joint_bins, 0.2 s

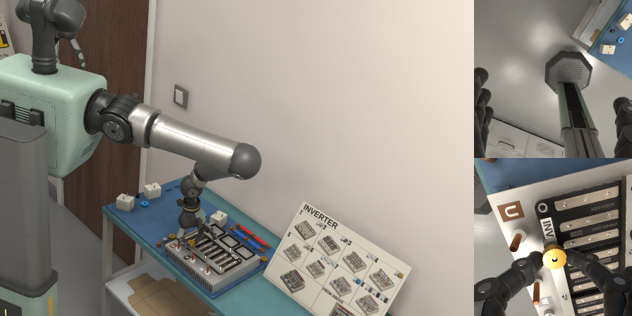R joints 16 88 -61 129 -51 -33 153, 264 -407 87, 7 -6 -100, 83 -56 9, 20, tips 0 -18 145, 23 84 142, 0 19 147, -23 84 142. L joints 150 37 -120 113 -84 46 -114, 437 210 547, 0 0 -100, 0 -100 0, 126, tips 0 76 145, 23 -74 147, 0 -74 147, -23 -74 147. Torso joints 922. Base. Camera -1083 -878 1239, 84 22 -49, 33 -93 14

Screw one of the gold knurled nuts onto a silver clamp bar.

127 129 127 127 131 129 133 11 128 128 128 128 132 126 128 129 128 128 132 126 128 127 129 128 128 128 129 255 128 128 128 128 128 128 128 128 128 128 128 128 128 128 128 128
